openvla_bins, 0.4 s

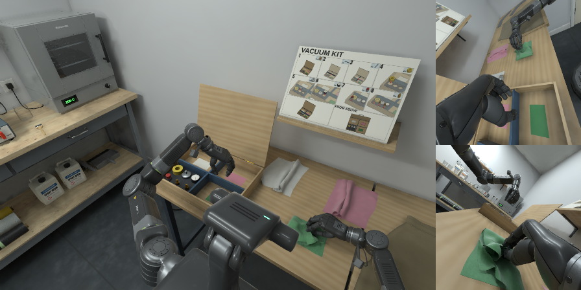R 369 339 959, -50 38 78, -64 -77 -4, 0, tips 11 37 124, 21 50 126, 4 52 126, -13 49 123, -28 49 109. L 18 120 1033, 5 80 60, -99 -4 14, 31, tips 15 -23 124, 21 -70 125, 4 -70 126, -13 -71 122, -27 -72 109. Base. Camera 903, -6 -80 -60

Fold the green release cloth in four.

129 130 128 128 128 128 0 127 126 129 128 130 129 128 129 128 128 129 128 128 129 128 128 128 128 128 128 128 84 128 128 128 128 128 128 128 128 128 128 128 128 128 128 128 128 128 128
